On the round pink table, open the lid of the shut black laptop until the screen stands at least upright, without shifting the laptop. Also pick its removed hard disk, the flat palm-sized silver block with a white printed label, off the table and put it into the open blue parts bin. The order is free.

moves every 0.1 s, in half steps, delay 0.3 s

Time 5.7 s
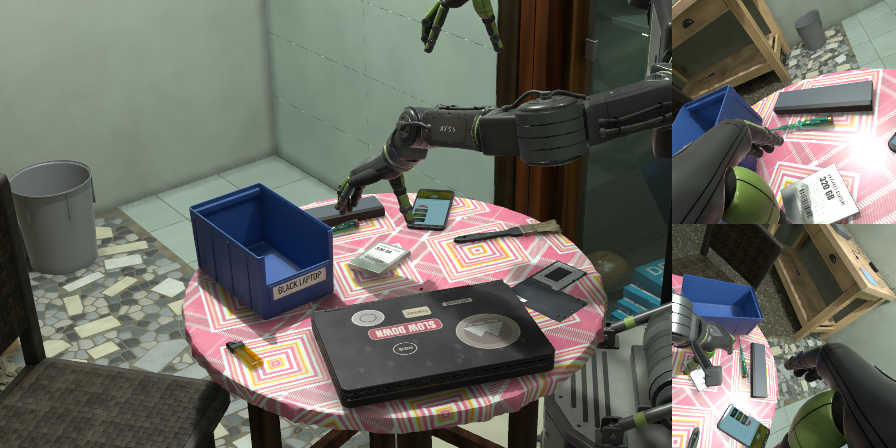C528 R543663708500600500401500517096t515488623i521606624m504606625r487607622l472604602e579630778 L505731688504600506583501444096t515512623i521394624m504394625r487393622l472396602e563659611

L499500498495504503500e496486509
L502502499497502502500e497492507
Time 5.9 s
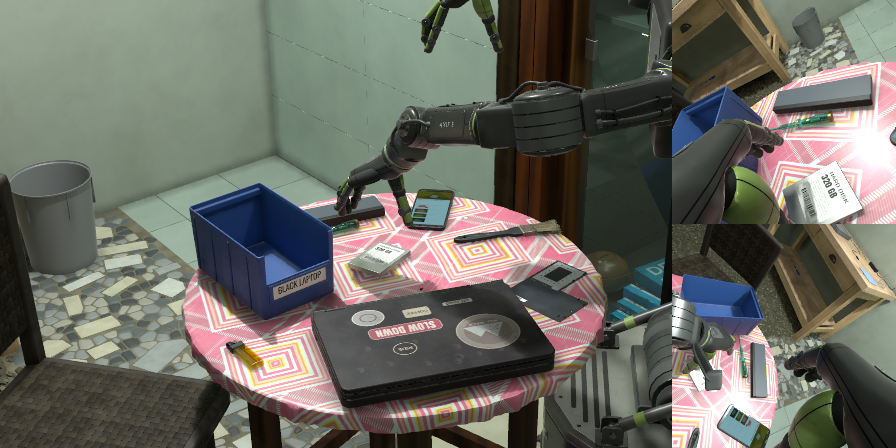C528 R543663708500600500401500517096t515488623i521606624m504606625r487607622l472604602e579630778 L504732688502600503582500443096t515512623i521394624m504394625r487393622l472396602e563657612

L500498500
L501498502498500501500
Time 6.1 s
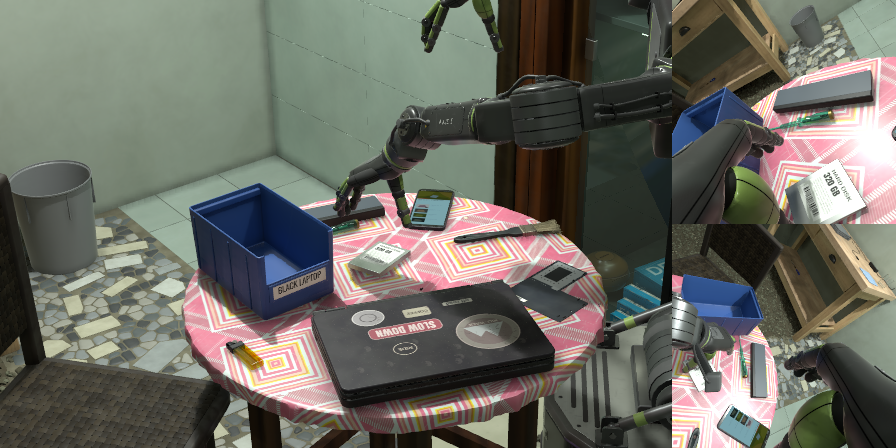C528 R543663708500600500401500517096t515488623i521606624m504606625r487607622l472604602e579630778 L504732687501600501581500441096t515512623i521394624m504394625r487393622l472396602e562655613

L503498501
hold
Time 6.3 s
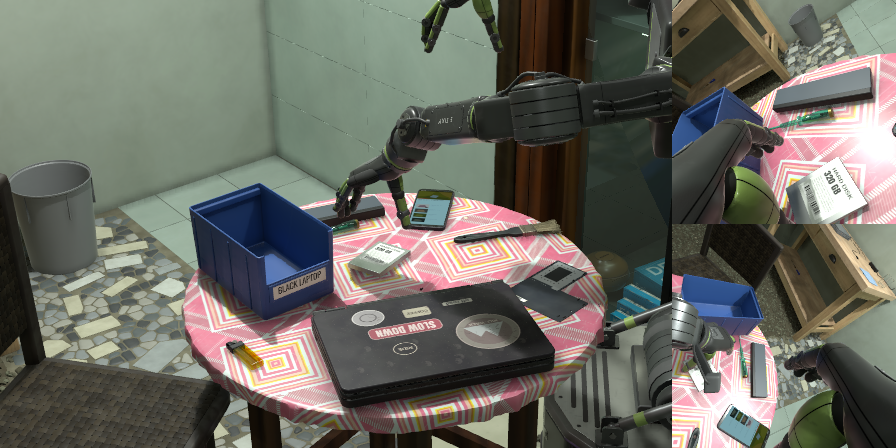C528 R543663708500600500401500517096t515488623i521606624m504606625r487607622l472604602e579630778 L504732687500600501581500441096t515512623i521394624m504394625r487393622l472396602e562654614

hold
hold
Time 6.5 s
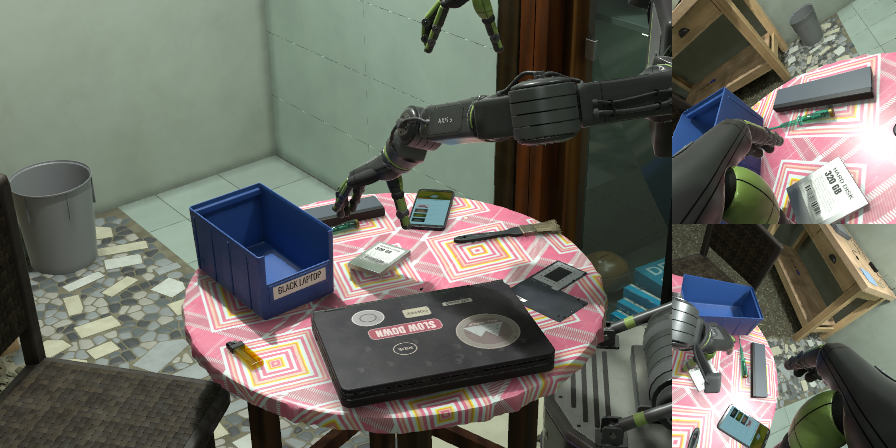C528 R543663708500600500401500517096t515488623i521606624m504606625r487607622l472604602e579630778 L504732687500600500581500441096t515512623i521394624m504394625r487393622l472396602e562654614

hold
hold
L504496502
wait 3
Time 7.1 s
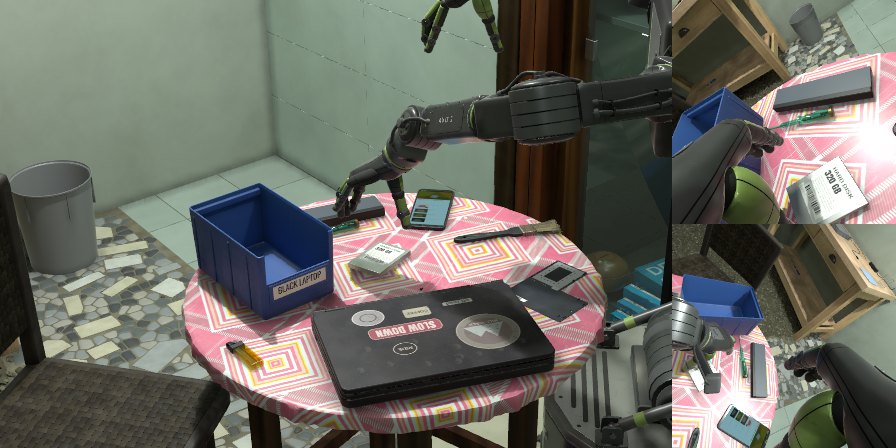C528 R543663708500600500401500517096t515488623i521606624m504606625r487607622l472604602e579630778 L504732687500600500581500441096t515512623i521394624m504394625r487393622l472396602e562654614

L501526502500502500500t500496501i500505501m500505500r500505500l500503502
L502556503
L504568502i500506501m500505500r500505500l500503502
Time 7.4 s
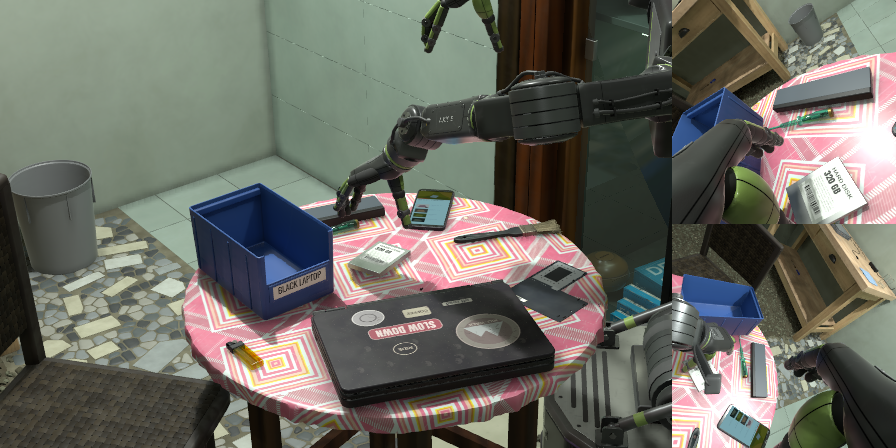C528 R543663708500600500401500517096t515488623i521606624m504606625r487607622l472604602e579630778 L504732687500600500581500441096t515512623i521394624m504394625r487393622l472396602e562654614

L504560502t500497501i500501500m500501500r500504500l500503502e491530513
L501550502t500491502i500504501m500501500
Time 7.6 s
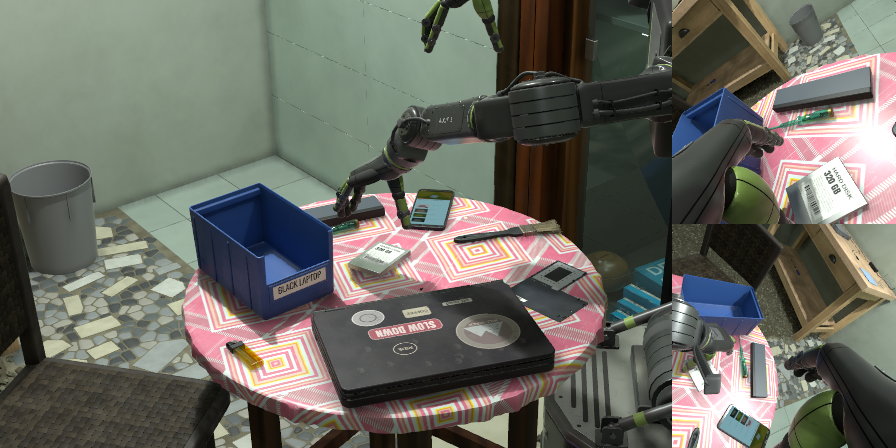C528 R543663708500600500401500517096t515488623i521606624m504606625r487607622l472604602e579630778 L504736687500600500580500441096t515510624i521397625m504396625r488396622l472397603e561658615

L501540502t500497500i500501500m500503500
L501532502500502500500t500494501i500504501m500502500
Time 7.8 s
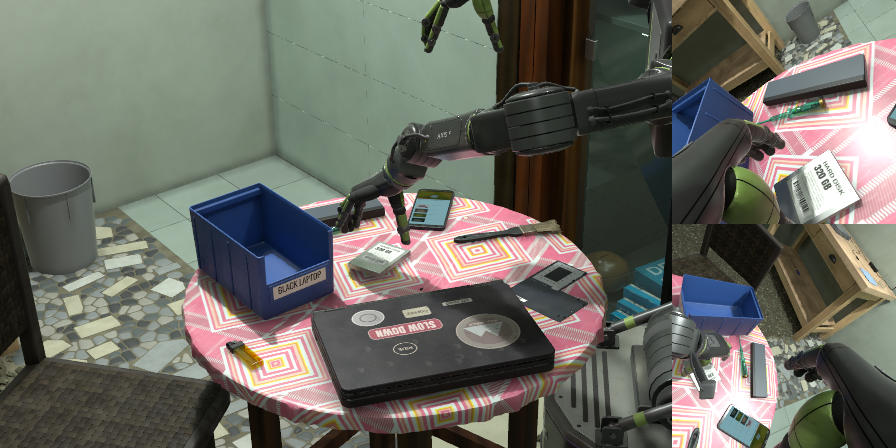C528 R543663708500600500401500517096t515488623i521606624m504606625r487607622l472604602e579630778 L504743688501600500580500441093t515508624i521401625m504399625r488399622l472399604e560661616

L501522502t500488501i500507501m500504500
L502512499t500502499i500499499m500501500
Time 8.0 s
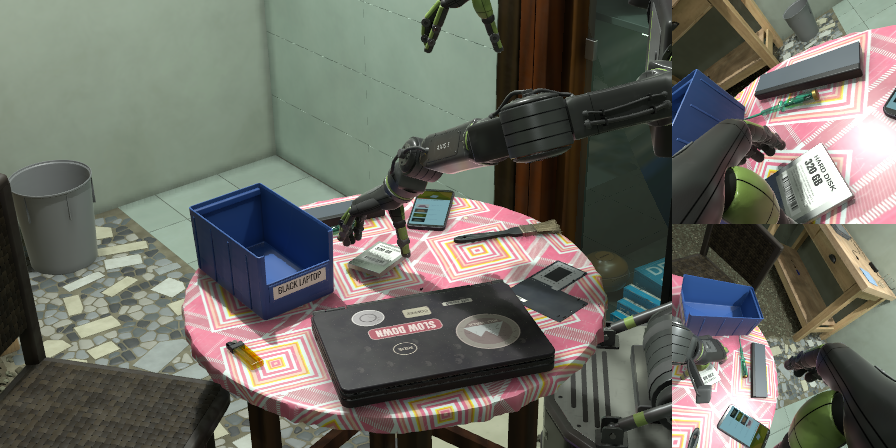C528 R543663708500600500401500517096t515488623i521606624m504606625r487607622l472604602e579629778 L504749688500600500580500441088t515504625i521402626m504399625r488401622l472401605e560664617

Li500497499
L503500501t500509498
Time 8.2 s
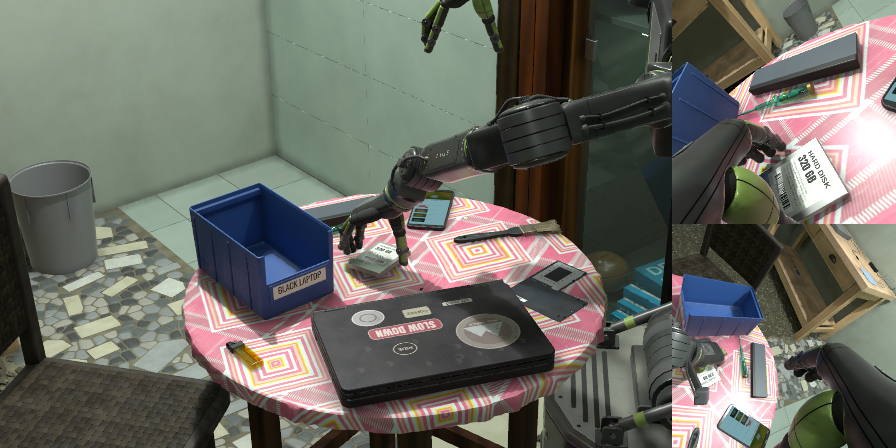C528 R543663708500600500401500517096t515488623i521606624m504606625r487607622l472604602e579629778 L504752688501600500580499440085t515502625i521403626m504401625r488401622l472401605e559666618

L503500501
Lt500494500i500506500m500506500r500506500l501503501
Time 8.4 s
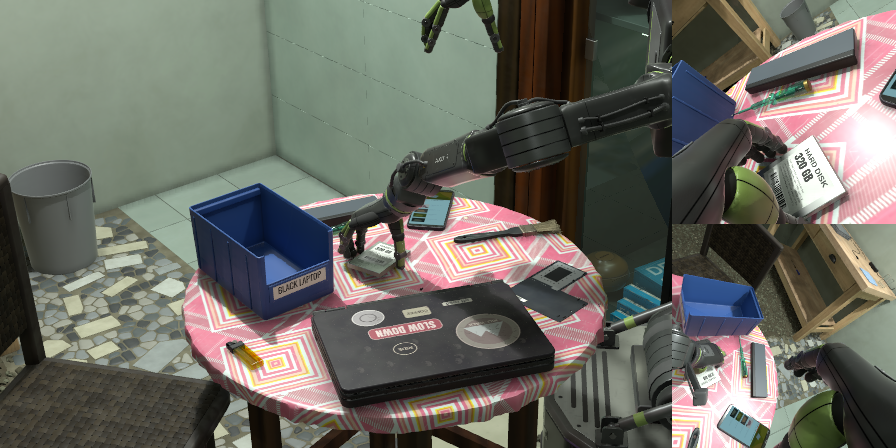C528 R543663708500600500401500517096t515488623i521606624m504606625r487607622l472604602e579629778 L504753688500600500580500440080t515498626i521405626m504402625r488401622l472401605e559666618

Lt500487500i500512500m500512500r500512500l501508503
Lt500487500i500512500m500513500r500512500
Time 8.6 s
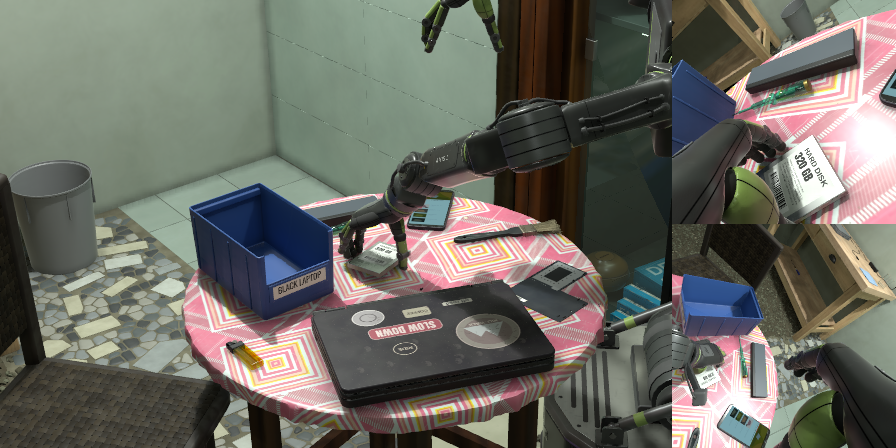C528 R543663708500600500401500517096t515488623i521606624m504606625r487607622l472604602e579629778 L504753688500600500580500440087t515504624i521402625m504402625r488401622l472401605e559666618

Lt500494500i500504500m500507501r500506500l500508503
Lt500492500i500503500m500501500r500503500
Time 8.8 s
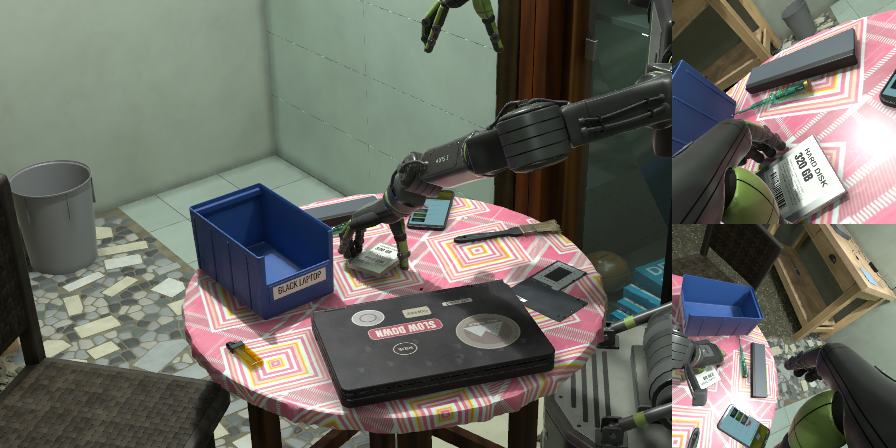C528 R543663708500600500401500517096t515488623i521606624m504606625r487607622l472604602e579630778 L504753688500600500580500440082t515501624i521405626m504403625r488404622l472403606e559666618

Lt501477499i500510500m500503500r500503500
Lt502464494i499518499m500507499r500504500
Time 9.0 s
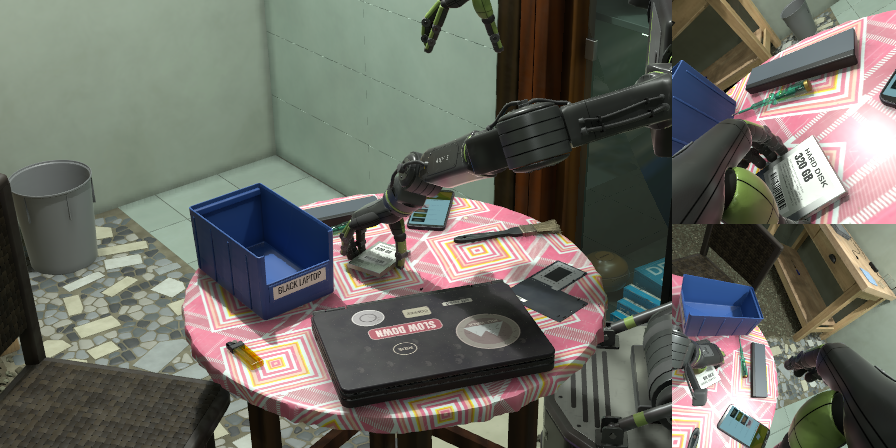C528 R543663708500600500401500517096t515488623i521606624m504606625r487607622l472604602e579630778 L504753688500600500580500440068t515494624i521412625m504411625r488412622l473408608e559666618

Lm500508499r500505500
Lt502464493i500522498m500512499l500504500
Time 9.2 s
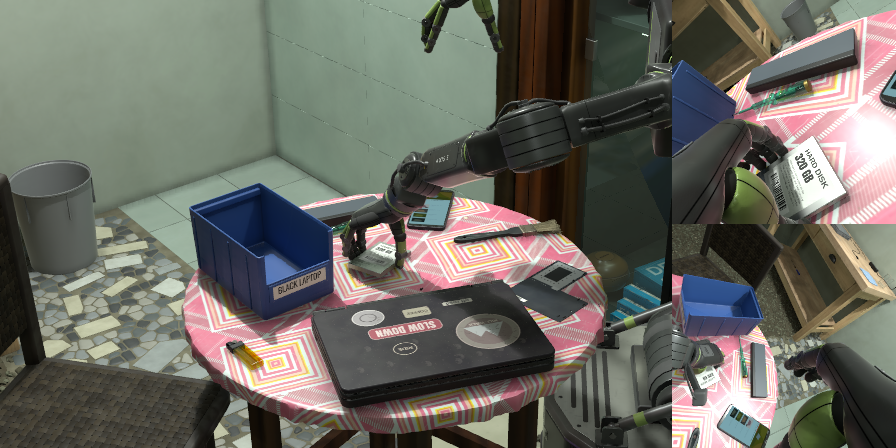C528 R543663708500600500401500517096t515488623i521606624m504606625r487607622l472604602e579630778 L504753688500600500580500440067t515494624i521412625m504411625r488412622l472412609e559666618

Lt501465493
Lt501468494i500521498m500511499
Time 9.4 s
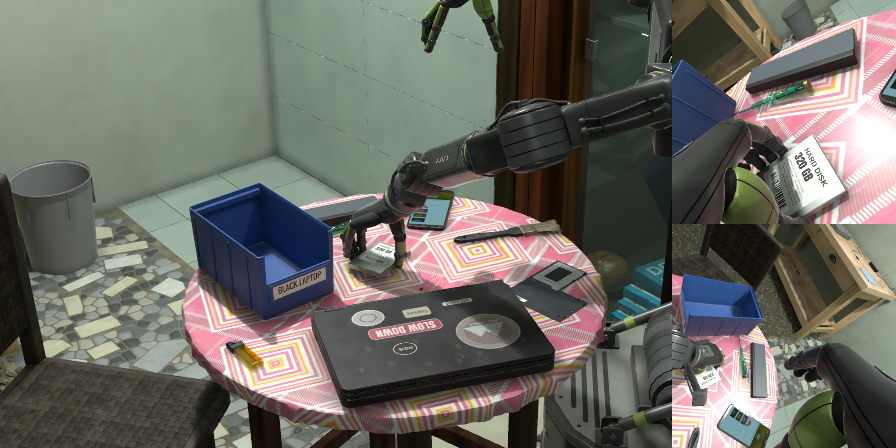C528 R543663708500600500401500517096t515488623i521606624m504606625r487607622l472604602e579629778 L504753687500600500580500440064t516491625i521412625m504411625r487412622l472412609e559666618

Lt500471495i500518499m500509499
Lt499474496i500516499r501504500
L503498501t499478498i500514500m500507500
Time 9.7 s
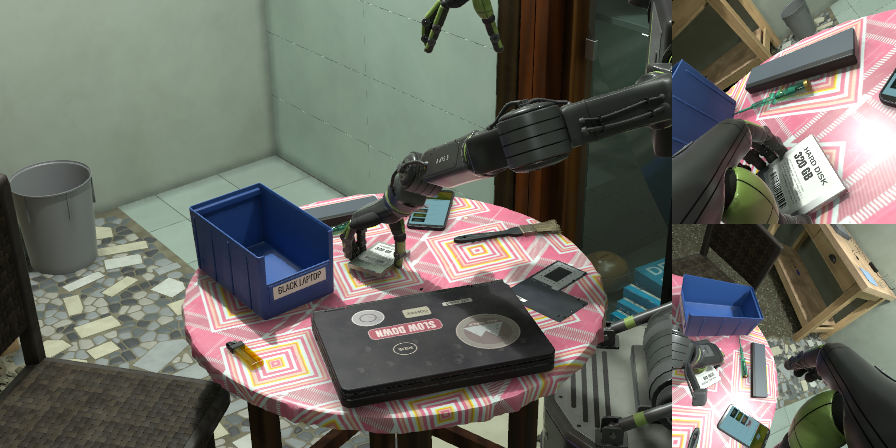C528 R543663708500600500401500517096t515488623i521606624m504606625r487607622l472604602e579630778 L504753688500600500580500440064t516491625i521412625m504412625r487412622l472416609e559666618

L503486501t499479498
L503470501t499480498m500506500r500503500
L501450502t500477497m500507499
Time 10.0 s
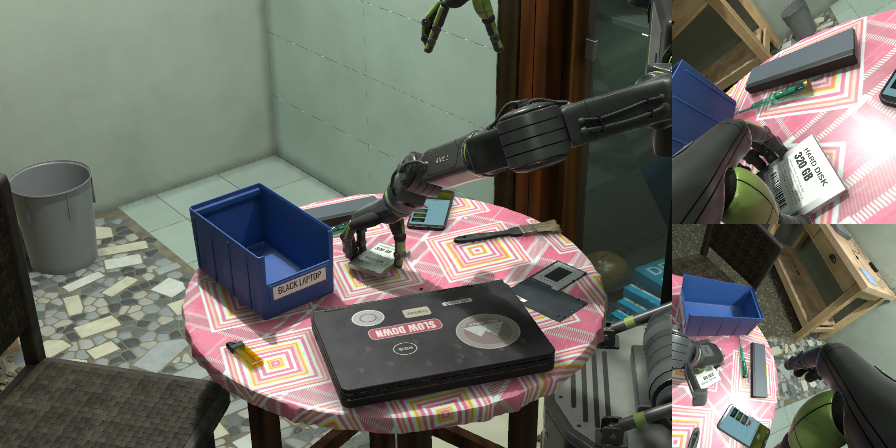C528 R543663708500600500401500517096t515488623i521606624m504606625r487607622l472604602e579630778 L504753688500600500580500440064t516491625i521412625m504412625r488412622l472416609e559666618

L501438502t501470495i499517499m500508499r500504500
L501430502t501467494i499518498m500509499e508458490
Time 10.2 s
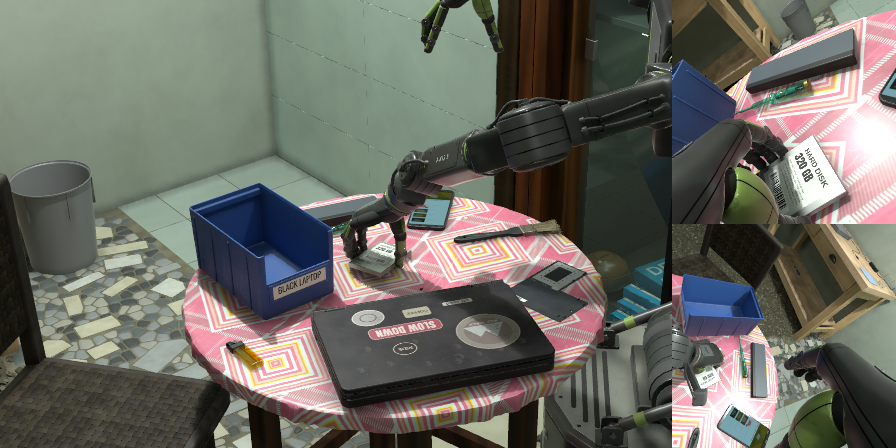C528 R543663708500600500401500517096t515488623i521606624m504606625r487607622l472604602e579630778 L504750687501600500580499440065t515492625i521413626m504412625r488412622l472416609e560665617

L501424502e509454492
L500414500e511454491
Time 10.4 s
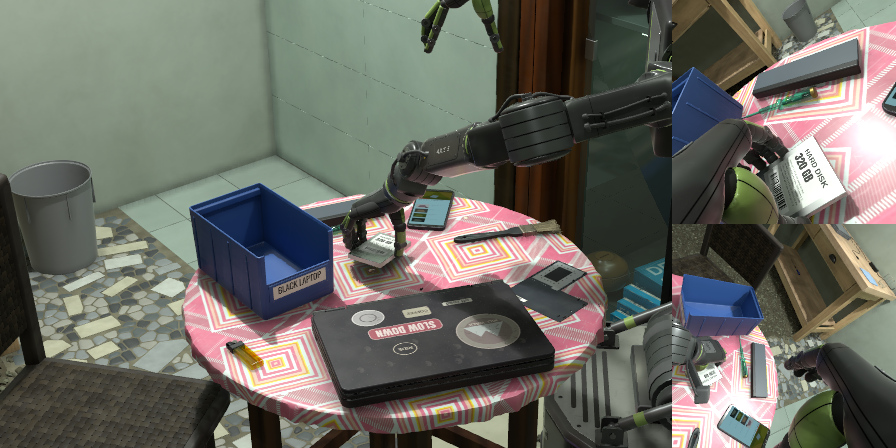C528 R543663708500600500401500517096t515488623i521606624m504606625r487607622l472604602e579629778 L504744687500600500580500440065t515492625i521413626m504412625r488412622l472416609e561661616

L500404500t501470495i500518499e513454487
L499398498t500473496i500516499m501508499e516456488
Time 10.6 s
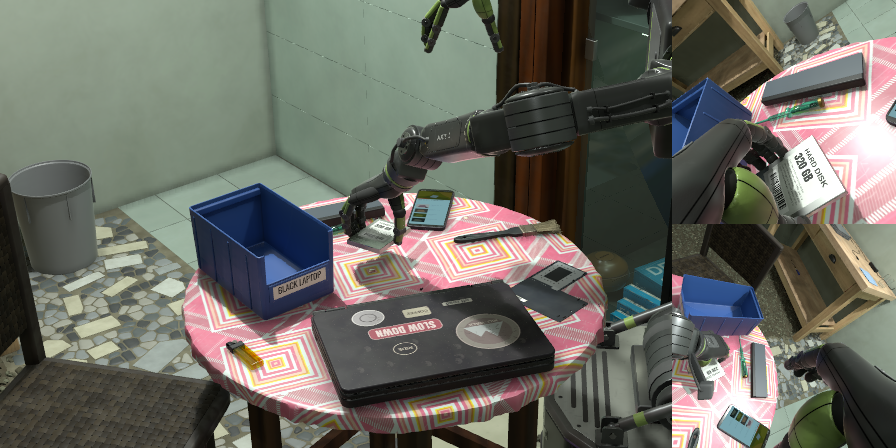C528 R543663708500600500401500517096t515488623i521606624m504606625r487607622l472604602e580630778 L504737687500600500580500440064t515492624i520413625m504412625r487412622l472416609e562656615

L492402495499500503500t500475497i500515500m501507500e515462490
L462438484500498507500t500477497i500514499r500503500e506484499
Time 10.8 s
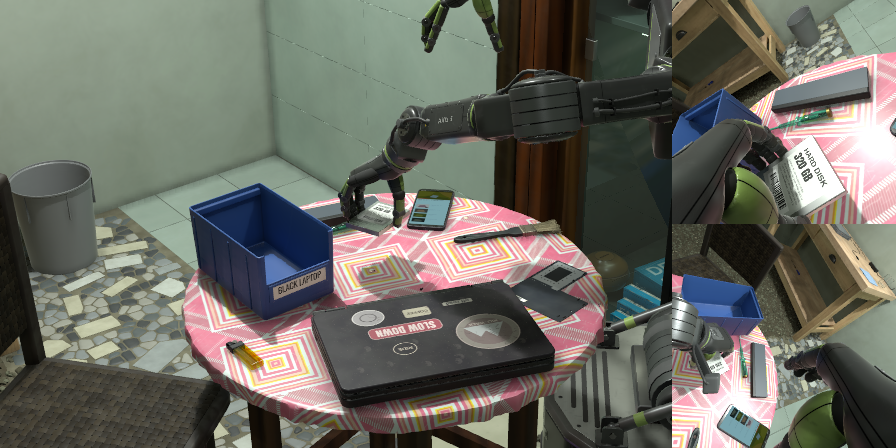C528 R543663708500600500401500517096t515488623i521606624m504606625r487607622l472604602e579630778 L504727687500600500580500440064t515492624i520413625m504412625r487412622l472416609e563651613

L426474473501498513500t500478498i500513500m500506500e493506507
L409500468501498513500e487522513
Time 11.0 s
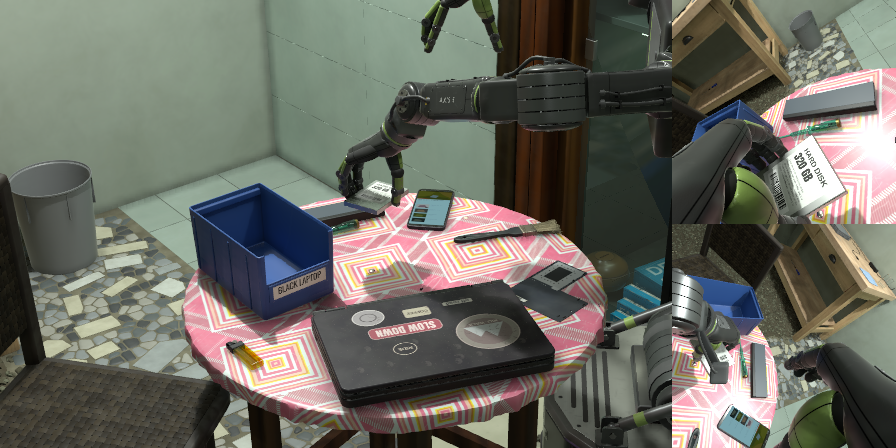C528 R543663708500600500401500517096t515488623i521606624m504606625r487607622l472604602e579630778 L503716687500600500580500440064t515492624i521413625m504412625r487412622l472416609e565647612

L405504465502498515500m500506499e485528517
L409504465501498516500t500476497i500514499m500507499e484532520
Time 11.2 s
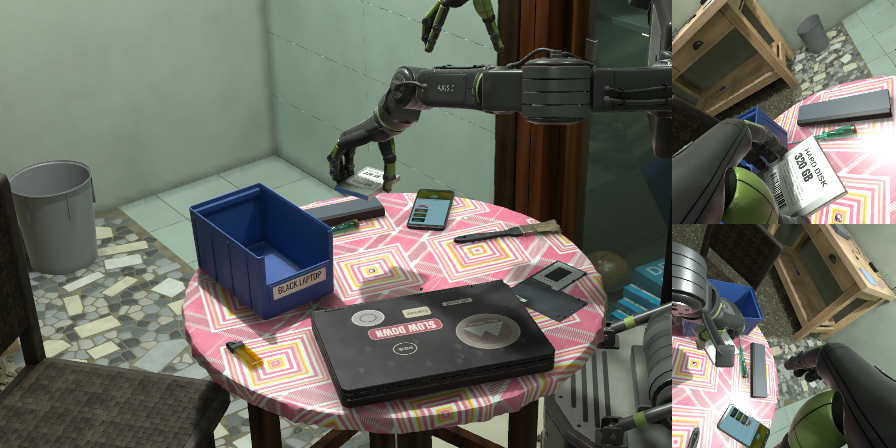C528 R543663708500600500401500517096t515488623i521606624m504606625r487607622l472604602e579630778 L496713684495600500580504441065t515492624i521413625m504412626r487412622l472416609e565647612

L412502465502498518500t501471496i500516499m500508499r500504500e482532523
L415502471502498518500t501469495i500517499
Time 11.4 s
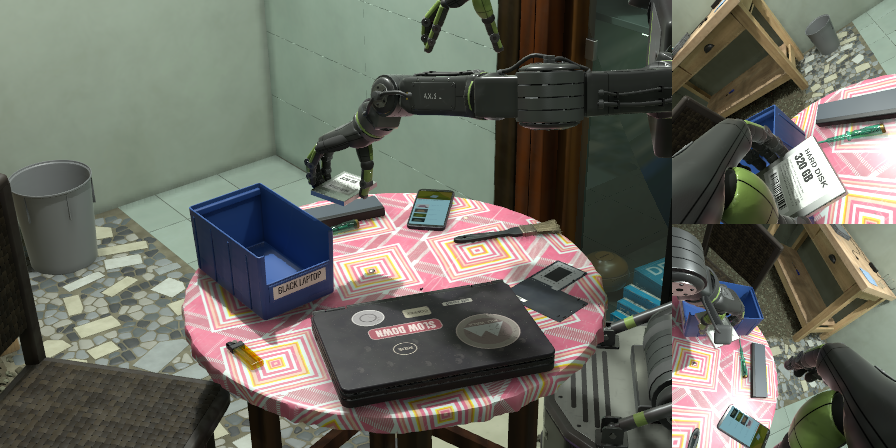C528 R543663708500600500401500517096t515488623i521606624m504606625r487607622l472604602e579630778 L485714680490600501580508441065t515492625i521413626m504412625r487412622l472416609e563650614

L420502470501498516500
L430502475501498513500t501470495
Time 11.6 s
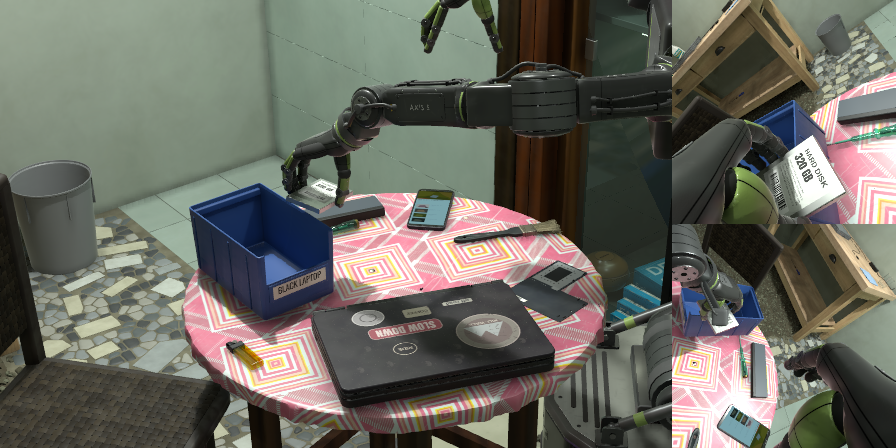C528 R543663708500600500401500517096t515488623i521606624m504606625r487607622l472604602e580630778 L475715676485599502580513442065t515492624i521413625m504412625r487412622l472416609e561654617

L444502483502498511500
L469500491t501472496i499516499
